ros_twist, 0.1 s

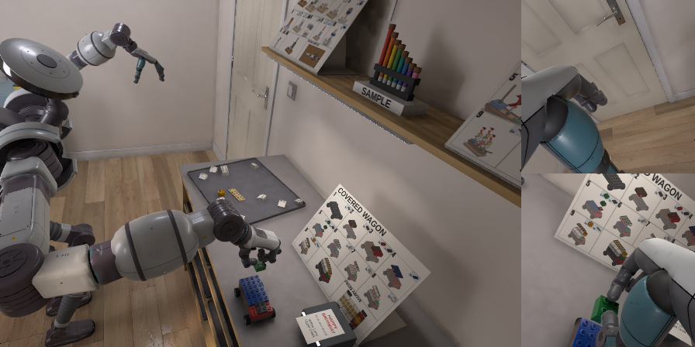R 653 -742 130, 5 0 -100, 98 -18 5, 6, tips 23 39 133, 27 76 135, 9 56 79. L 600 481 330, 0 0 -100, -98 -18 0, 119, tips 21 14 152, 30 -130 154, 6 -130 154. Camera 269 -1279 866, 46 71 -53, 87 -47 11

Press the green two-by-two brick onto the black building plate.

right_twist: {linear: {x: -0.075, y: -0.189, z: 0.001}, angular: {x: 0.00, y: 0.00, z: 0.00}}
right_gripper: {position: 0.000}
right_thumb: {thumb_x: 0.000, thumb_y: 0.000, thumb_z: 0.000}
right_index: {index_x: 0.000, index_y: 0.000, index_z: 0.000}
right_middle: {middle_x: 0.000, middle_y: 0.000, middle_z: 0.000}
left_twist: {linear: {x: 0.000, y: 0.000, z: 0.000}, angular: {x: 0.00, y: 0.00, z: 0.00}}
left_gripper: {position: 0.119}
left_thumb: {thumb_x: 0.000, thumb_y: 0.000, thumb_z: 0.000}
left_index: {index_x: 0.000, index_y: 0.000, index_z: 0.000}
left_middle: {middle_x: 0.000, middle_y: 0.000, middle_z: 0.000}
